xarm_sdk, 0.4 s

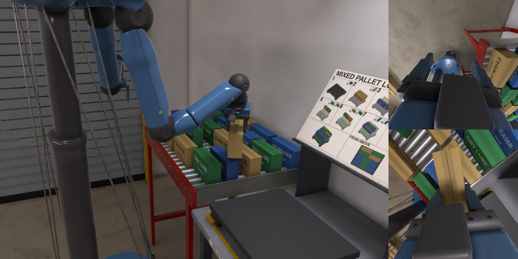R 505 -162 232, 25 35 -90, 80 -60 -1, 55. L 252 658 184, 0 0 -100, 94 -34 0, 94. Base. Camera -244 -1205 687, 44 83 -34, 88 -47 1
right.set_servo_cartesian([505.0, -162.2, 231.9, -179.5, -25.3, 53.1])
right.set_gripper_position(496)
left.set_servo_cartesian([251.7, 658.1, 184.0, -179.9, 0.0, 70.1])
left.set_gripper_position(850)
base.move(0.0, 0.0, 0.0)

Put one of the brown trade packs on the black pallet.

right.set_servo_cartesian([502.6, -257.2, 229.9, -179.6, -25.0, 41.6])
right.set_gripper_position(405)
left.set_servo_cartesian([251.6, 658.4, 183.9, -179.9, 0.0, 70.1])
base.move(-0.1, 0.1, 0.0)
